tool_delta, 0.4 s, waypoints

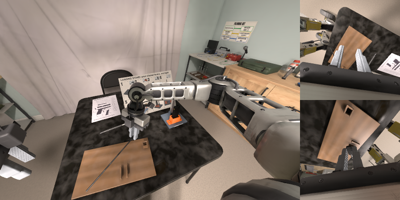R -73 401 258, -14 97 -21, 83 0 -56, 13. L -304 273 96, 0 100 0, -54 0 84, 32. Base. Camera 1284, 0 61 79, 100 0 0

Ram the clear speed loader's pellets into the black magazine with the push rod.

R500500500500500501487 L503500508500500493500 B500500499
